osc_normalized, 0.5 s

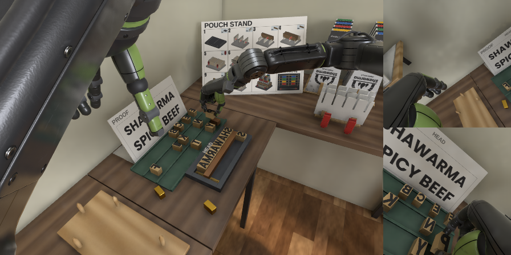R 531 -286 73, 9 0 -100, 100 -4 9, 13, tips 15 27 124, 16 67 126, 6 44 66, -9 40 58, -21 40 53. L 448 115 352, 0 0 -100, -100 0 0, 96, tips 15 12 123, 21 -106 124, 4 -106 125, -13 -107 122, -28 -104 102. Base. Camera 240 256 514, 44 -63 -64, -85 -52 -7

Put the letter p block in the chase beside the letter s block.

[-0.572, 0.217, -0.014, 0.003, 0.009, 0.033, 1.00, 0.000, 0.000, 0.000, 0.000, 0.000, 0.000, 0.000, 0.003, -0.016, -0.003, 0.005, -0.007, -0.002, 0.006, -0.006, 0.000, 0.000, 0.000, 0.000, 0.000, 0.000, -1.00, 0.000, 0.000, 0.000, 0.000, 0.000, 0.000, 0.000, 0.000, 0.000, 0.000, 0.000, 0.000, 0.000, 0.000, 0.000, 0.000, 0.000, 0.000]
